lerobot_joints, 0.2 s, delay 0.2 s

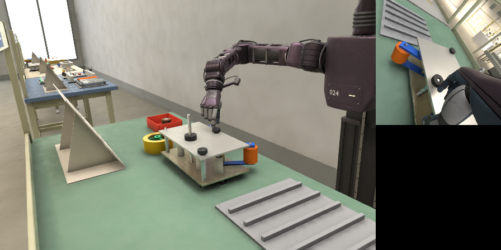R joints 106 78 -112 117 97 -47 -11, 441 -247 124, 0 0 -100, 70 72 0, 31, tips 13 9 104, 12 70 105, 6 36 63, -8 34 55, -18 33 50. Torso joints 659. Base. Camera 967 615 445, -42 -86 -30, -89 46 -7
{"j1.pos": 106.1, "j2.pos": 78.1, "j3.pos": -111.7, "j4.pos": 116.6, "j5.pos": 96.6, "j6.pos": -46.9, "j7.pos": -10.6, "grip.pos": 39, "thumb_x.pos": 12.9, "thumb_y.pos": 9.0, "thumb_z.pos": 104.1, "index_x.pos": 11.6, "index_y.pos": 69.5, "index_z.pos": 104.9, "middle_x.pos": 5.7, "middle_y.pos": 36.5, "middle_z.pos": 62.5, "ring_x.pos": -8.1, "ring_y.pos": 33.9, "ring_z.pos": 55.4, "little_x.pos": -18.1, "little_y.pos": 33.2, "little_z.pos": 50.0, "t1.pos": 658.7, "forward.pos": 0.0, "left.pos": 0.0, "turn_left.pos": 0.0}

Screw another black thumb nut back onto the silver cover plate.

{"j1.pos": 110.2, "j2.pos": 73.8, "j3.pos": -116.8, "j4.pos": 121.3, "j5.pos": 90.7, "j6.pos": -44.1, "j7.pos": 0.4, "grip.pos": 38, "thumb_x.pos": 12.9, "thumb_y.pos": 9.1, "thumb_z.pos": 104.1, "index_x.pos": 12.8, "index_y.pos": 68.7, "index_z.pos": 104.9, "middle_x.pos": 5.7, "middle_y.pos": 36.5, "middle_z.pos": 62.6, "ring_x.pos": -8.1, "ring_y.pos": 33.9, "ring_z.pos": 55.5, "little_x.pos": -17.4, "little_y.pos": 32.9, "little_z.pos": 49.7, "t1.pos": 656.9, "forward.pos": -0.2, "left.pos": 0.0, "turn_left.pos": 0.0}
